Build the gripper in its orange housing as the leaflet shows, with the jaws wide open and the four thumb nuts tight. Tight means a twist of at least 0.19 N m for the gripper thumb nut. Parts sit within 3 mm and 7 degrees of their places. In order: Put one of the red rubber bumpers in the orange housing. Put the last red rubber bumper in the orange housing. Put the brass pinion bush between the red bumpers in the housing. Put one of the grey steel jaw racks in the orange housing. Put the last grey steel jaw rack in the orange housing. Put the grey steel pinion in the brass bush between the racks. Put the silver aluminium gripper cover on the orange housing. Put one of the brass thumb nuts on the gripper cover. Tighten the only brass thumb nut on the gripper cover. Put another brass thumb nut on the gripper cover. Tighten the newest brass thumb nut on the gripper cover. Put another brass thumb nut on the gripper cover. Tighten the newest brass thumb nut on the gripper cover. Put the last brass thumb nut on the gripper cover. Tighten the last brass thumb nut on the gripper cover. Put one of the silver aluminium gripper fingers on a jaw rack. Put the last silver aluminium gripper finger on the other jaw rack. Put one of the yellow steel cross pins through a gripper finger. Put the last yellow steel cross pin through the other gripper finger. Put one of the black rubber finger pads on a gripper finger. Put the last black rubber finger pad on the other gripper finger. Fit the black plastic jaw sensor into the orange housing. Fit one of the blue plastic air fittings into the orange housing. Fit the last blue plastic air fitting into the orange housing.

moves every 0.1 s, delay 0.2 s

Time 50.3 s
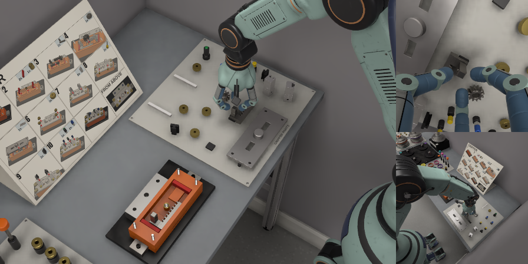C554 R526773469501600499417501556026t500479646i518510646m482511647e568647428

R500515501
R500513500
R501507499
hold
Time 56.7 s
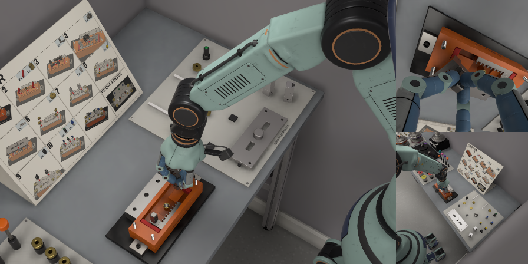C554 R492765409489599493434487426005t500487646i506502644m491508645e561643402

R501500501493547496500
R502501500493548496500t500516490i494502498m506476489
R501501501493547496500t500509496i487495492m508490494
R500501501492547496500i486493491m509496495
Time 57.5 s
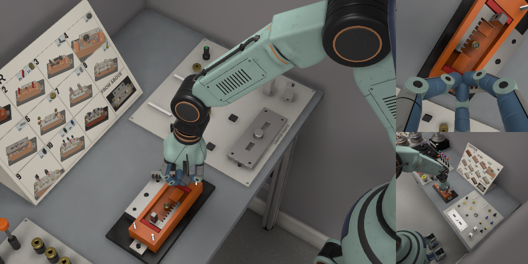C554 R492765409487599489417495556001t500490646i509505647m496503643e562642404

Ri501501501m493503505
Rm493504505
R500500500500500500500m492505505
Rm491505505
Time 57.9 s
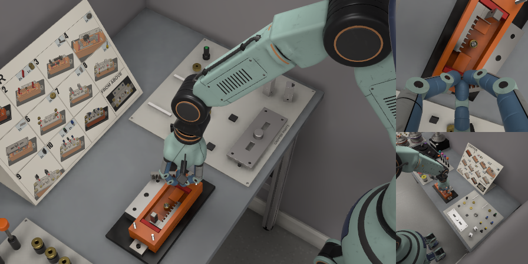C554 R492765409487599489418495557002t500489647i510505647m496502644e562642404

Rm490505505
Rm490505505
Rm489506505
Rm488506505
R500500501m487507505
R500497500m487507505
R500494499m487507505
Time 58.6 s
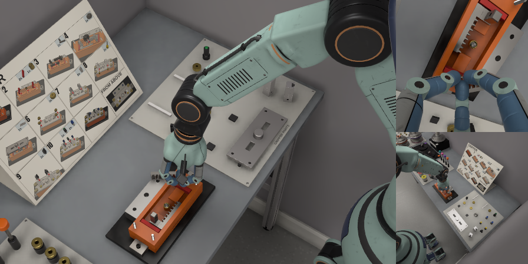C554 R492764408487599489418495558003t500489647i510505647m495503645e562642403

R500491499m488506505
R500493499
Rm495503502
Rm503499499
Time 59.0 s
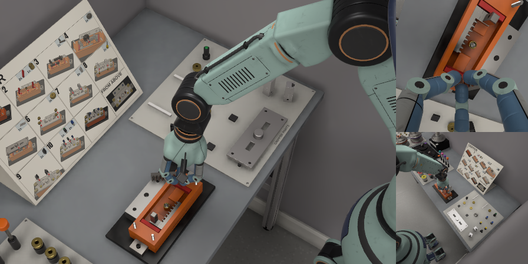C554 R493762408487599489418495557009t500490647i509505647m486508648e564641403

Rm508496497
Rm508496497
Rt500498500i501501500m504498498
R500500500501506499500t500489500i510506500m493504499
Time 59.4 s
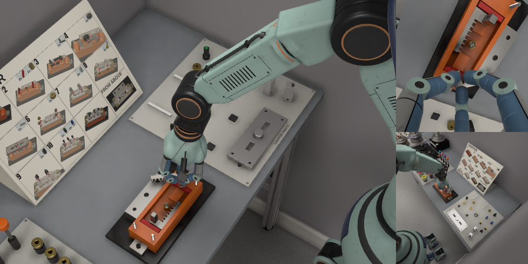C554 R493761408487599489418495557008t500490647i509505647m486508649e564641403

R501501500502516497500
R502501499504524497500
R502501499505531497500i503502500
R502501499506534497500
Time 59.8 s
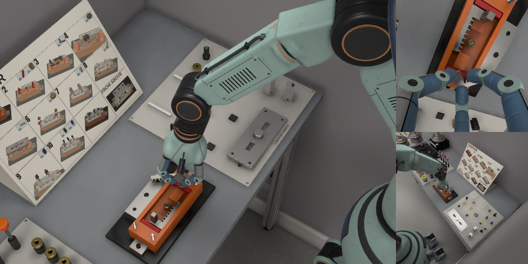C554 R493761408488599493428496569024t500480647i517510647m483510647e564640401

R502502499506535498500
R502501499507535500500
R502501499507536501500
R502501499507535502500
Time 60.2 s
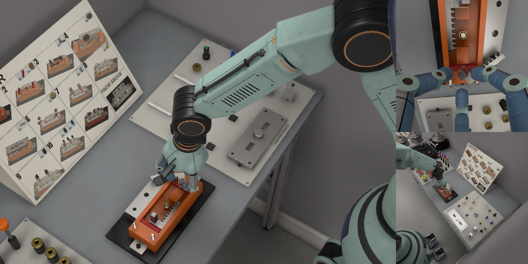C554 R494762408492599508470490595027t500479647i519511647m481511647e563641398

R501502499508534503500
R501502499508531504500
R502502499506525504500
R502501500504516503500
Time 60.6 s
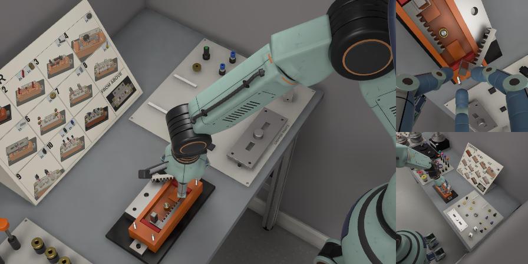C554 R495762408496597522521479596027t500479647i519511647m481511647e560642395

hold
hold
R500505500502500501500
R500509500504500501500
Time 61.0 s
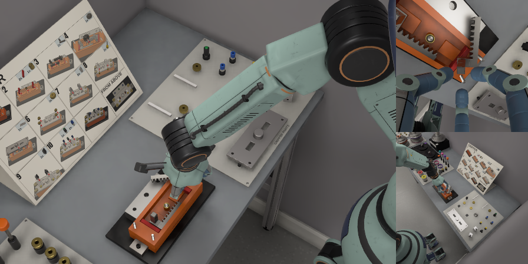C554 R495763408497596528539475589027t500479647i519511647m481511647e560642394

R500511501
R500511502502500500500
R500510504501500500500
R500507503
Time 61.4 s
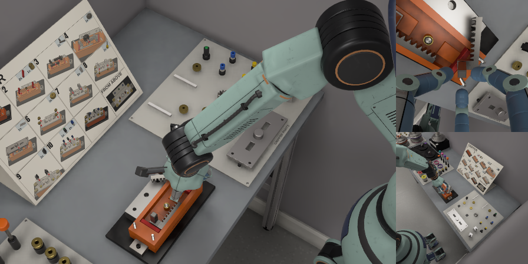C554 R495766409497595531540472588027t500479647i519511647m481511647e557644393

hold
R500501500
hold
hold
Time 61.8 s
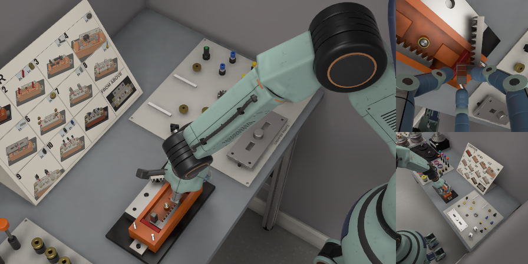C554 R495769410497595532540472587027t500479647i519511647m481511647e556645393

Rt500506500i495497500m506497500
hold
Rt500506500i495497500m506497500
Rt500506499i495497499m506496499
Rt500506500i495497500m506496500
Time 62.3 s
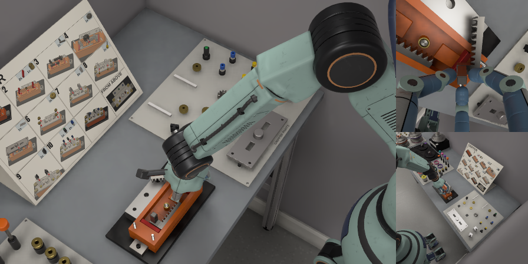C554 R495769409497595532540472587016t500484647i514508647m486508647e556645393

Rt500501499i499499499m502499499
Rt500506496i492495495m507496495
Rt500511493i485490490m513493491
Rt500515492i482488488m516491489
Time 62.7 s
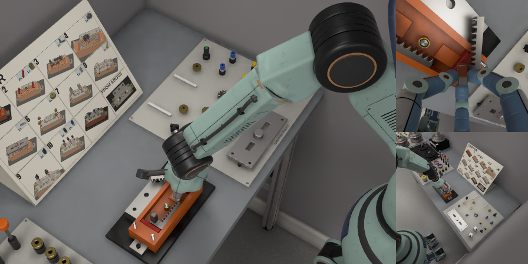C554 R495769409497595532540472587010t500487647i513508647m491505646e556645393

Rt500513493m512493492
Ri484487489
Rm510494493
hold
hold
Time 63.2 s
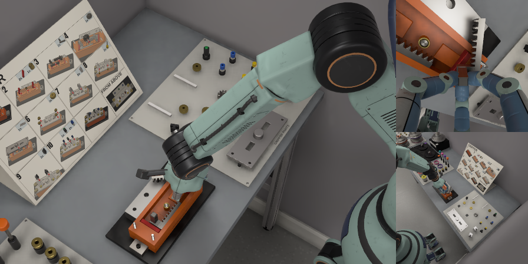C554 R495769409497595532540472587003t500489645i510508646m495503643e556645393

R500496500499497499500
R500493500498493498500i485486489
R499494501495487497500
R499496501493481496500
R499497501492478495500
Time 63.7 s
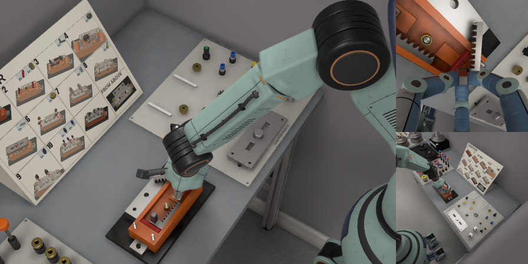C554 R495767409496596528529475592003t500488645i510508646m496502642e558644394

R499498501491477495500i485485488m509496494
R498499501491476497500
R498499500492477498500i487483488m509497494
R499499500492477498500
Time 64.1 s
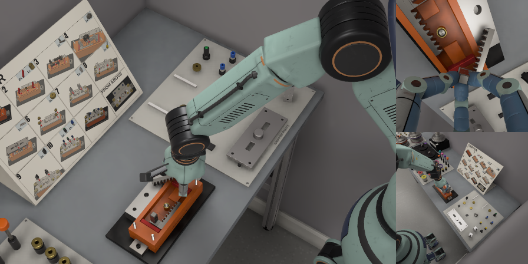C554 R494767410495599514495486599003t500488646i509509646m496501642e559643398

R498499500492477499500i488480488
R498499500493478500500t500514493m509495494
R497500501494482500500t500511494i485496492
R498500501496490500500t500500502i499507504m494502505
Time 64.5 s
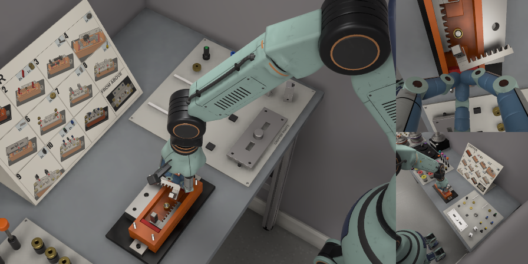C554 R493766409494600501462497593000t500491644i509498643m498502641e560643401

Rt500501500i497504501m497500502
Rt500498501i501505502m494502504
R500500500t500502499i497501499m499500500
R498499497503494500500t500501500i499501500m499500501
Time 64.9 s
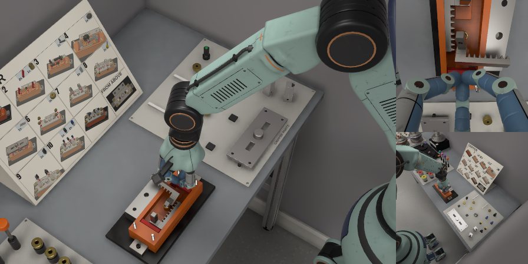C554 R493766409494600497454500589001t500490646i509503645m494504645e559644402

R496499494506486499500t500496501i503502501m496502501
R494499491509478498500t500491501i508504501m492504501
R494499490512472498500t500491501i508505501m492505501
R494499490513469497500
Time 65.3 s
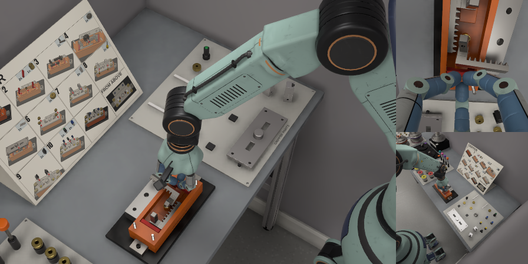C554 R491766407495600504438494578009t500487646i511506646m490506646e558644400

R494499491513469495500t500498500
R494500492513469493500
R495501492513469492500
R495501492513469490500
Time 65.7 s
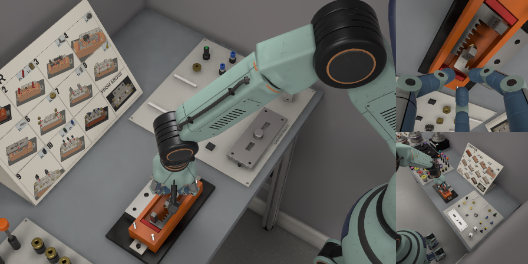C554 R489765404496598519411488545021t500481647i516509647m484509647e556645395

R495501492513470489500
R495502491512471488500
R494502490512471487500
R494503491511474487500
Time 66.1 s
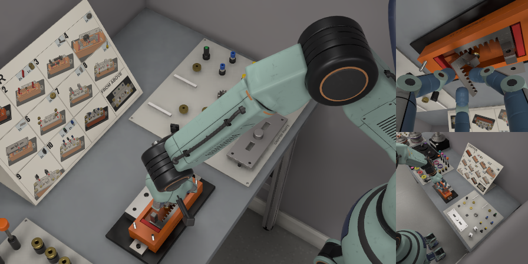C554 R487766401498593537400501493021t500481647i516510647m484510647e551649388

R494503492509479489500
R496503494506487493500
R499502497503495497500
R500500500
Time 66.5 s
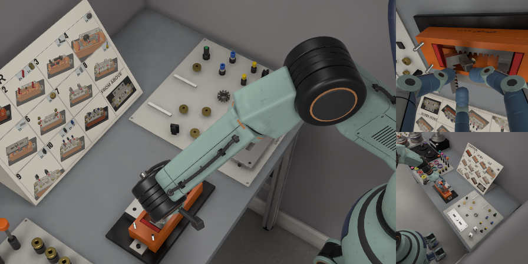C554 R484767398499587549409519464021t500481647i516510647m484510647e547653382

hold
hold
R500502500
R500504499
R500505499
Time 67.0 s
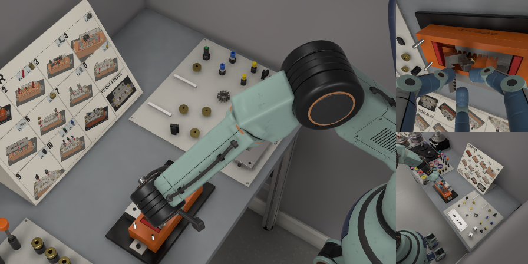C554 R484767398499587549409520463021t500481647i516510647m484510647e547654382

R499505499
R499505499
R500505500
R500505501
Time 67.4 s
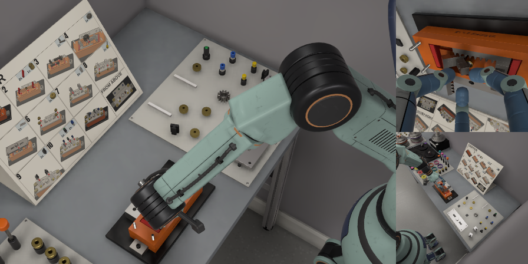C554 R484769398500587550409520464021t500481647i516510647m484510647e545655382

R500505502
R500504502
R501504503
R503502504
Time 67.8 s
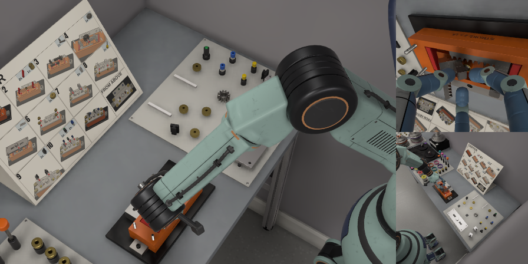C554 R484771398499587549409520464021t500481647i516510647m484510647e545656382

R504499504501500499500
R503498503
R503499503
hold
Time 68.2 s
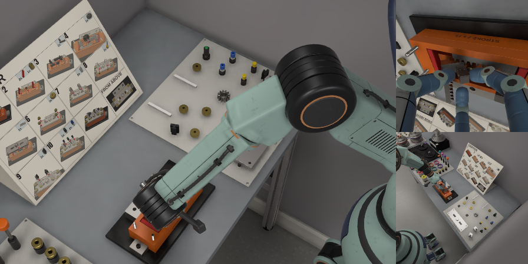C554 R485772400500587550409521464021t500481647i516510647m484510647e545655383

R501500501
hold
hold
Rt500505500i496497500m504497500
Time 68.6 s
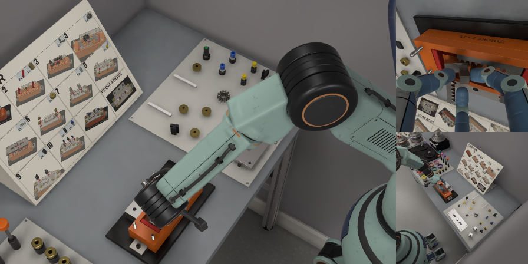C554 R486772400500586550409521464022t500481647i516510647m484510647e545655383

hold
Rt500505500i495497500m504497500
Rt500504500i495497500m504498500
Rt500503499i496497498m504498498
Rt500506496i492494494m507496495
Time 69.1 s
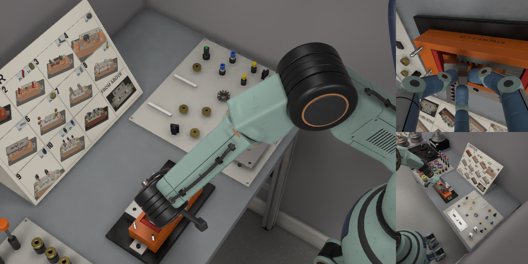C554 R486772400500586550409521464013t500486647i513508647m488507647e545655383

Rt500509494i488492491m510494493
Rt500509495i490492493
Rt500509496m506497497
Ri492491495
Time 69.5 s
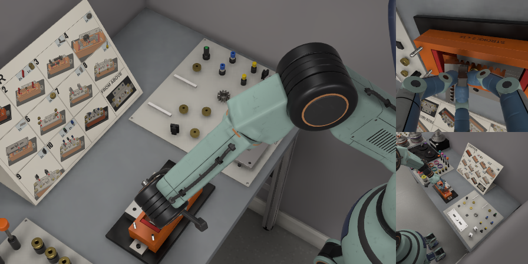C554 R486772400500586550409521464005t500488646i510508645m494503643e545655383

hold
hold
R500495500
R500490500499498499500
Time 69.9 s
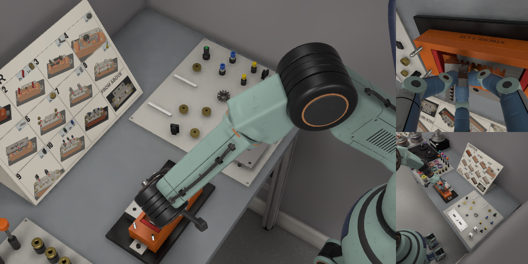C554 R486772400500587550409521464005t500488646i510508646m495503643e545655383

R501488501496490496500
R501489502493482492500i492490495
R501490502491478490500
R501493503491477491500
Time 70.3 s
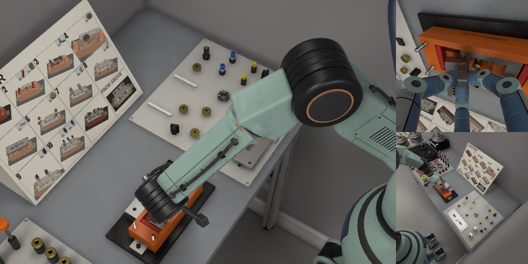C554 R486768400499589546414523454005t500488646i511507646m494503643e549651385

R502495503491477492500
R502495503492476492500
R503496504492475493500
R503496504491475494500
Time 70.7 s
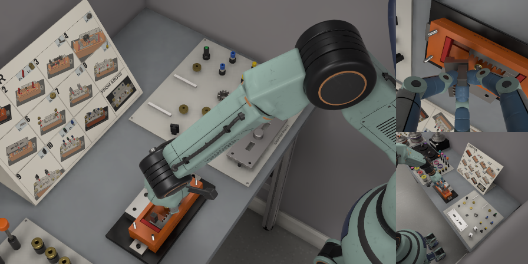C554 R487765401498594535435525428005t500488646i511507646m495503643e552648388

R503497504492476495500
R503498505492475496500
R504499506492475497500
R504499506492474498500i491490494m504496497
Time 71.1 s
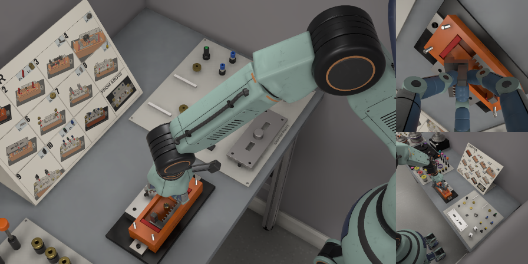C554 R488764402496598520473518406005t500488646i511507646m495503643e556645394

R504500506492474499500
R504501506492474499500
R504502506493474500500
R503502506493475501500
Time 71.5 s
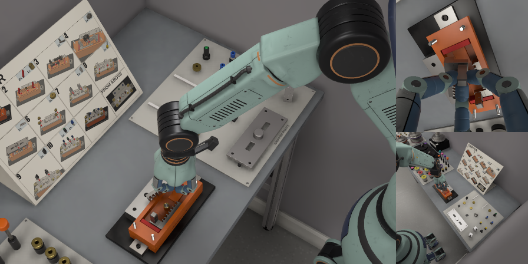C554 R490764405494600505511506401005t500487646i511506646m495503643e559644398

R503503506494478502500
R502504505495482502500
R501503503497490501500
hold
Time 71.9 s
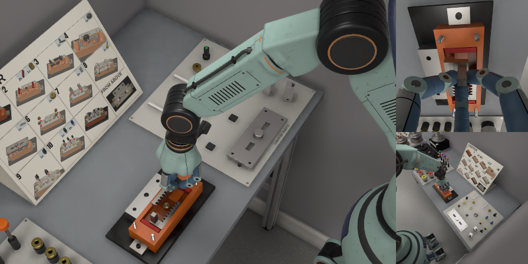C554 R491766407492599493544497410005t500487646i511506646m495503643e559644402

R500499500500499501500
hold
hold
R500503500496504502500
